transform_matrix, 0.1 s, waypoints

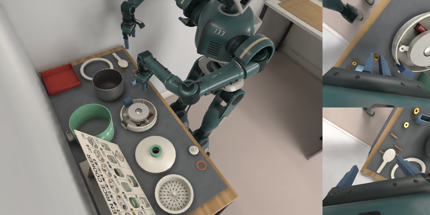R 321 -422 155, 0 0 -100, 71 71 0, 110. L 390 -111 79, 0 -1 -100, 87 50 0, 16. Base. Camera 806 659 1046, -35 -50 -79, -86 52 5
right matrix: -0.707 0.707 -0.001 0.321 0.707 0.707 0.003 -0.422 0.003 0.002 -1.000 0.155; gripper: 0.110
left matrix: -0.497 0.868 0.000 0.390 0.868 0.497 -0.006 -0.111 -0.005 -0.003 -1.000 0.079; gripper: 0.016
base: 0.000 0.000 0.000

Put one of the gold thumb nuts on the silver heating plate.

right matrix: -0.700 0.714 -0.001 0.321 0.714 0.700 0.002 -0.421 0.002 0.001 -1.000 0.154
left matrix: -0.503 0.864 -0.002 0.430 0.864 0.503 0.004 -0.026 0.004 0.000 -1.000 0.105; gripper: 0.000
base: 0.000 0.000 -0.001
